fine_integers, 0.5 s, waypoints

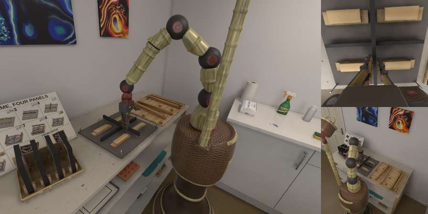R 471 221 926, 1 0 -100, -1 -100 0, 11. Base. Camera -107 872 1515, 41 -79 -45, -86 -50 10
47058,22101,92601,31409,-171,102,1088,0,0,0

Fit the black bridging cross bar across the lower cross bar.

47063,22073,92326,31424,-150,59,0,2,3,0
